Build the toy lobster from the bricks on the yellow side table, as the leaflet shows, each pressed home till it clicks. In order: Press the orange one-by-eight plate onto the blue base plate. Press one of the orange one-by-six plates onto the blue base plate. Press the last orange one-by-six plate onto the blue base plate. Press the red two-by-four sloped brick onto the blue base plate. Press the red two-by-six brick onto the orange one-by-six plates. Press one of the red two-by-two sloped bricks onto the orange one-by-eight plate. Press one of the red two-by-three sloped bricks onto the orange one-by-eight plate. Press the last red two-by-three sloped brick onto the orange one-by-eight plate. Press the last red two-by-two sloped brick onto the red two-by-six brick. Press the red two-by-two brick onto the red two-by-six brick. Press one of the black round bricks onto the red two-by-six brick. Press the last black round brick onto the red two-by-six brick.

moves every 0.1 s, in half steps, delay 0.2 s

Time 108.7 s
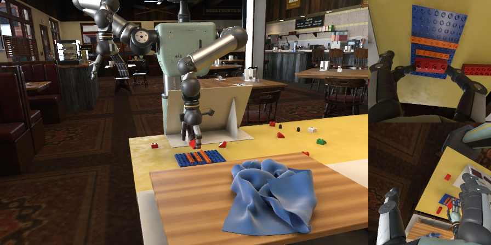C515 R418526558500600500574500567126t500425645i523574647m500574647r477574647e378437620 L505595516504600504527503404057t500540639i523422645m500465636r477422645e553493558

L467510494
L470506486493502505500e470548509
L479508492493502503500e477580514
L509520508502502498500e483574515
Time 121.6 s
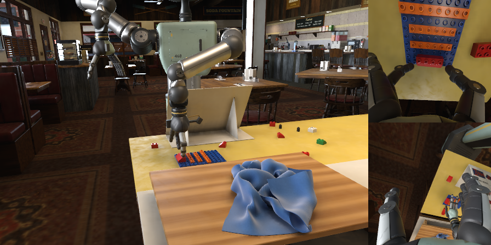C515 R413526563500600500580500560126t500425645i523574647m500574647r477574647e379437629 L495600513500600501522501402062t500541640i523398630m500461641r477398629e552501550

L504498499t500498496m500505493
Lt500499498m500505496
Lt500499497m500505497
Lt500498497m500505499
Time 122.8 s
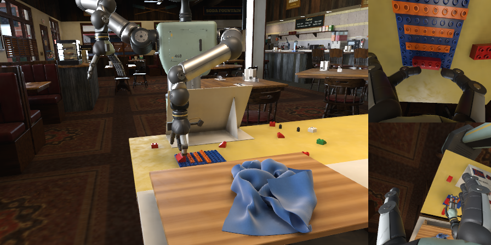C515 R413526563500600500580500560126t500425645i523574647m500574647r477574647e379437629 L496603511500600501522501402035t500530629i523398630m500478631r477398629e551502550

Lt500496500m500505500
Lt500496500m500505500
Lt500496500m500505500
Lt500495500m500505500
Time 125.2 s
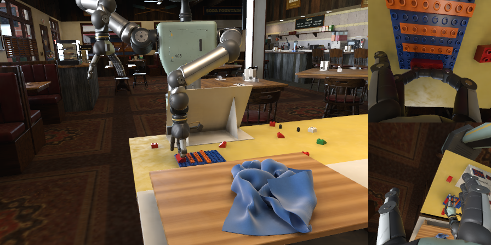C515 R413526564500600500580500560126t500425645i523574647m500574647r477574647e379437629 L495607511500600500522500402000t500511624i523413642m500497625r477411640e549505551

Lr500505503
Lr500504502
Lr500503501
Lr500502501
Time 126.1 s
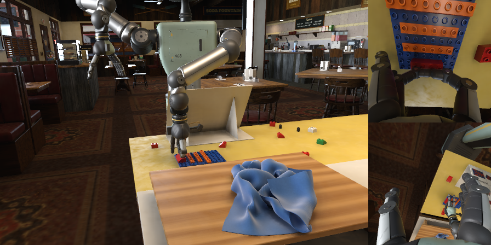C515 R413526564500600500580500560126t500425645i523574647m500574647r477574647e379437629 L495607511500600500522500402000t500511624i523411640m500497625r477421645e549505551

hold
hold
L506534503
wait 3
L506536503
hold
hold
L506520503
L505506505
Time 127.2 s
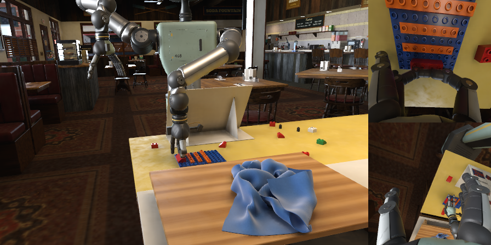C515 R413526564500600500580500560126t500425645i523574647m500574647r477574647e379437629 L495607511500600500522500402000t500511623i523411640m500497624r477422645e548505551

L506494503
L507482503
L506470503t500498501m500505499
L502462502t500496499m500506497
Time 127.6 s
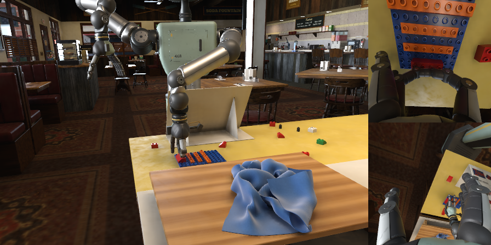C515 R412526563500600500580500560126t500425645i523574647m500574647r477574647e379437629 L496606511501600501522500402000t500512626i523411640m500498628r477422645e550504550

L501474504t500496499
L502508502
Lt500496499
hold
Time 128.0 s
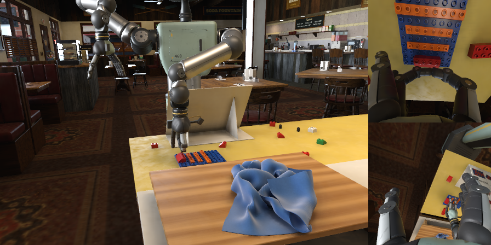C515 R413526564500600500580500560126t500425645i523574647m500574647r477574647e379437629 L496601511500600500522500402000t500512627i523411640m500498629r477422645e551502550

hold
hold
L509482506m500505497r500499500
R502498502 L521468508t500504501i500496497m500495500r500491496e527472495
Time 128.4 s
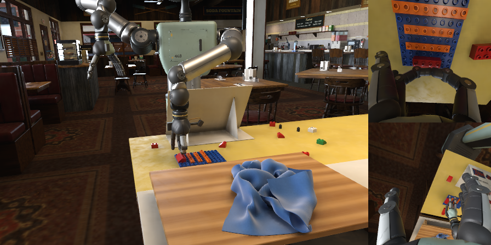C515 R413526563500600500580500560126t500425645i523574647m500574647r477574647e379437629 L496603511500600501522500402000t500511628i523411640m500498629r477422645e551502550

L550472515500504500500t500514502i500492494m500480502r500483491e558462493
Re501500496 L579486525500506500500t500520502i500486489m500475501r500483489
L596492530500506500500t500518502i500487489m500476501r500488491
L594492530500506502500
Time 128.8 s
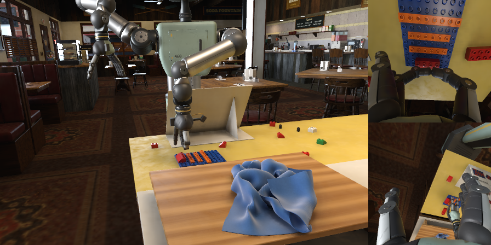C515 R412526563500600500580500560126t500425645i523574647m500574647r477574647e379438630 L503598514501600500520500402010t500517629i523409639m500489630r477411640e564495548

L594494532502506500500t500506500i500496496m500493500r500495496
L592488531500506500500i500496496
L594490532500506500500i500496496
L592494531500506500500t500501500i500496496
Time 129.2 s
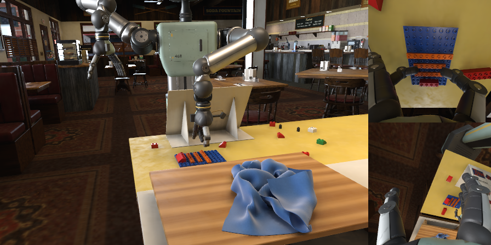C515 R413526563500600500580500560126t500425645i523574647m500574647r477574647e379437629 L524596520500600500516500401043t500531630i523401633m500470631r477406636e586492551

L596492530500506500500r500496497
L596490530502506500500
L594490530502506500500r500496497
L592492531500506500500i500496496r500496496
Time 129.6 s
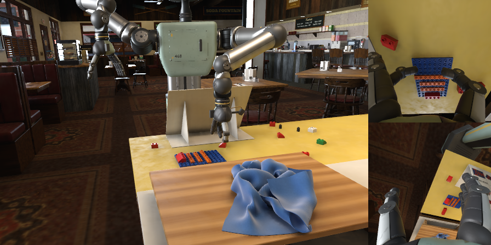C515 R413526563500600500580500560126t500425645i523574647m500574647r477574647e379437629 L544594526500600499511499401044t500532629i523402633m500470631r477402633e605490558

L589494537500506498500
L588498543500506498500r500497497
L587500549500506500500
L586502553500506500500i500496496
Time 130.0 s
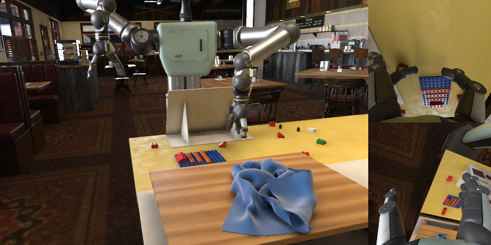C515 R413526563500600500580500560126t500425645i523574647m500574647r477574647e379437629 L564593533500600500506500400044t500532629i523402633m500470631r477401632e622488569

L586500553500506500500i500494494
L584498552500506500500r500496496
L582500554500506500500
L583502556502506500500i500496496
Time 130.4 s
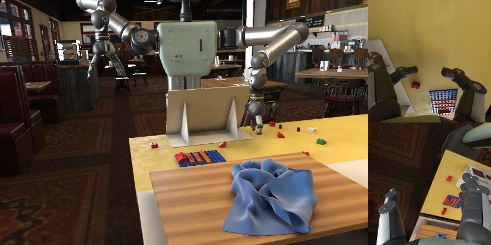C515 R413526563500600500580500560126t500425645i523574647m500574647r477574647e379437629 L583593544499600499502499400044t500532629i523402633m500470631r477400632e636488586

L578504559500506500500
L574506563500506500500
L566508569500506500500
L562510573500506498500
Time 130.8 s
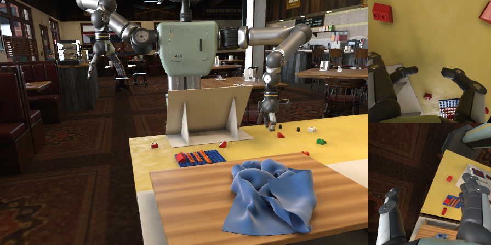C515 R413526563500600500580500560126t500425645i523574647m500574647r477574647e379437629 L600594556499600499497499400044t500532629i523401633m500470631r477400632e647489607

L557510576500506498500i500496496
L553512575500506500500
L544520561500506500500
L534526545
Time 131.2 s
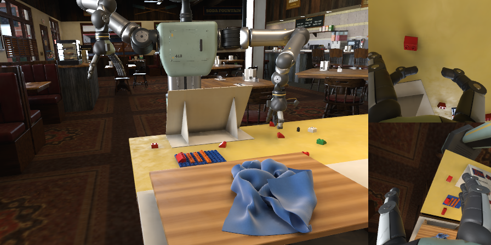C515 R413526563500600500580500560126t500425645i523574647m500574647r477574647e379437629 L614596572499600500492500400044t500532629i523402633m500470631r477400632e651492629

L518530524i500496496
L503530507
L498518502
hold
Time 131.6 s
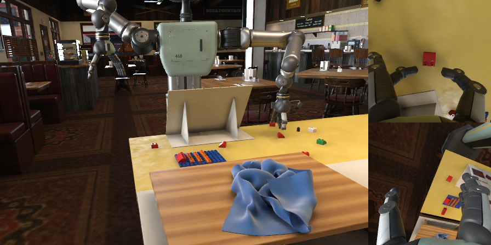C515 R413525564500600500580500560126t500425645i523574647m500574647r477574647e379437629 L620602580499600500490500401044t500532629i523402633m500470631r477400632e652494634

Li500496496
L500498502
hold
hold
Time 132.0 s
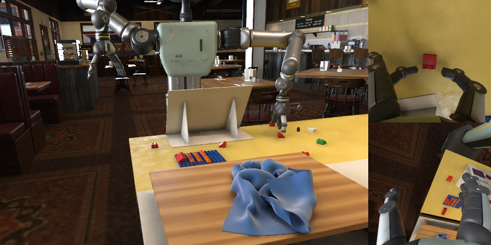C515 R413526563500600500580500560126t500425645i523574647m500574647r477574647e379437629 L620604580499600500490500401044t500532629i523402633m500470631r477400632e652494634

Li500496496
hold
L498498502
L496498499
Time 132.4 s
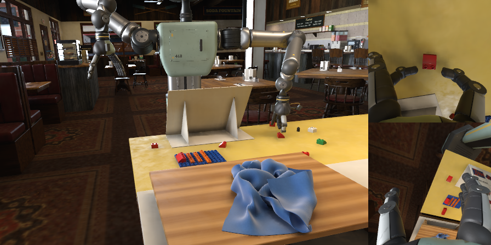C515 R413526563500600500580500560126t500425645i523574647m500574647r477574647e379437629 L620604579499600500490500401044t500532629i523403634m500470631r477400632e652494634

hold
Li500496496
hold
hold
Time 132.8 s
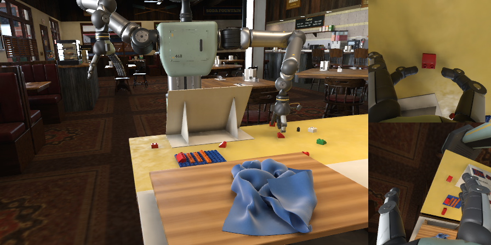C515 R413526563500600500580500560126t500425645i523574647m500574647r477574647e379437629 L619604579499600500490500401044t500532629i523403634m500470631r477400632e651494634

hold
R500500500 Li500496497
R501502496499502496500
R501504492498506491500
R500506488498508489500e480526498 Li500496496
R501508484496508487500 Li500496497
R504510480497510485500e473540493
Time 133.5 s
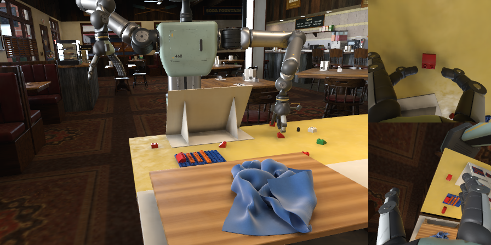C515 R414526562504600499582497557126t500425645i523574647m500574647r477574647e376440629 L619604579499600500490500401044t500532629i523401632m500470631r477400632e652494634

R504512476497512483500
R507516473498512479500e470550488
R510518469498514477500e466562484
R512522466498514475500e468568478
